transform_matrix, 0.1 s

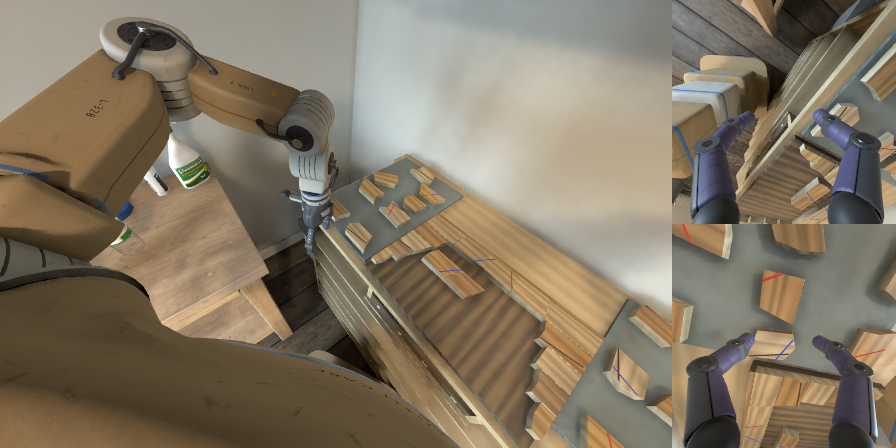R 373 -546 90, 0 0 -100, -95 30 0, 68, tips 0 -43 146, 0 42 147. L 372 216 130, 0 0 -100, 99 11 0, 68, tips 0 43 146, 0 -42 146. Base. Camera 85 31 604, 57 28 -78, 43 -90 0
right matrix: -0.303 -0.953 -0.002 0.373 -0.953 0.303 0.004 -0.546 -0.003 0.003 -1.000 0.090; gripper: 0.068; thumb: 0.000 -0.043 0.146; index: 0.000 0.042 0.147
left matrix: -0.113 0.994 0.004 0.372 0.994 0.113 0.004 0.216 0.004 0.004 -1.000 0.130; gripper: 0.068; thumb: 0.000 0.043 0.146; index: 0.000 -0.042 0.146
base: 0.000 0.000 0.000

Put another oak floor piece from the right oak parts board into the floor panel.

right matrix: -0.312 -0.950 -0.002 0.374 -0.950 0.312 0.004 -0.548 -0.004 0.003 -1.000 0.090; gripper: 0.069; thumb: 0.000 -0.044 0.146
left matrix: -0.113 0.994 0.003 0.372 0.994 0.113 0.005 0.216 0.005 0.003 -1.000 0.130; thumb: 0.000 0.042 0.146
